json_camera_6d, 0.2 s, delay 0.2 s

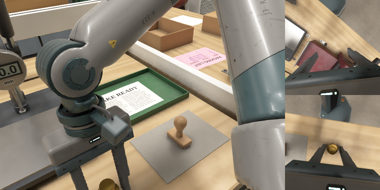R -63 191 402, 13 88 46, -81 36 -45, 60. L -459 127 134, 4 82 57, -17 57 -81, 128. Camera 409, -3 -82 -57
{"right": {"position": [-0.063, 0.191, 0.402], "rotation": [0.564, 0.311, -0.765, -0.815, 0.359, -0.455], "gripper": 0.060}, "left": {"position": [-0.459, 0.127, 0.134], "rotation": [0.985, 0.066, -0.160, -0.169, 0.566, -0.807], "gripper": 0.128}}

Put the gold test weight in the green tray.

{"right": {"position": [-0.063, 0.192, 0.403], "rotation": [0.566, 0.314, -0.763, -0.815, 0.353, -0.459], "gripper": 0.025}, "left": {"position": [-0.458, 0.127, 0.134], "rotation": [0.985, 0.065, -0.160, -0.168, 0.566, -0.807], "gripper": 0.128}}
